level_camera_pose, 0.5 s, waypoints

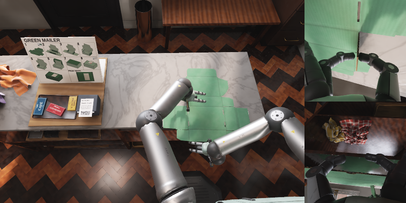R 337 1124 210, 8 90 43, -99 13 -8, 39, tips 0 -29 129, 23 102 129, 0 28 131, -23 102 129. L 230 1044 477, 24 94 23, -97 23 7, 6, tips 0 15 129, 23 -101 131, 0 -8 131, -23 -101 131. Base. Camera 1940, 1 92 40, 100 -1 0
R584781302508590543401513492039t500500500i500500500m500500500r500500500 L557761369524594523403523507006t500500500i500500500m500500500r500500500 B500500500

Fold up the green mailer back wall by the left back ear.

R585781302508590542401512492039t500500501 L558761369524594523403523507000t500494497i500501500m500510495r500501500
